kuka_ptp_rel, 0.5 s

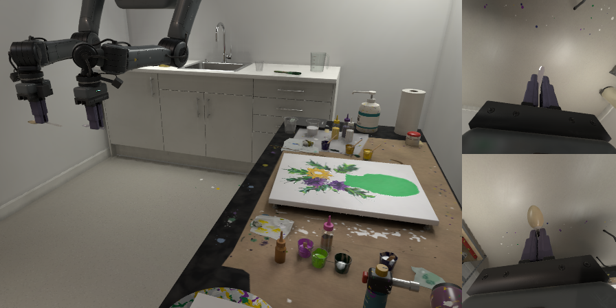R joints 25 -8 -10 69 -26 -96 -60, 550 -82 292, 0 1 -100, -99 -13 0, 7. L joints 19 -7 -2 78 -38 -100 -41, 522 132 294, 0 0 -100, 99 13 0, 10. Torso joints 762. Base. Camera 1260 936 617, -84 -39 -39, -42 91 0

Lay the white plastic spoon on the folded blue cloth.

R: PTP_REL {A1 -0.34, A2 0.07, A3 0.06, A4 0.38, A5 -0.09, A6 -0.16, A7 -0.01}
R: GRIP(6.3)
L: PTP_REL {A1 -0.27, A2 -0.09, A3 -0.07, A4 0.18, A5 -0.01, A6 -0.02, A7 0.08}
L: GRIP(8.4)
SET_base({forward -14.8, left -0.2, turn_left -1.96})
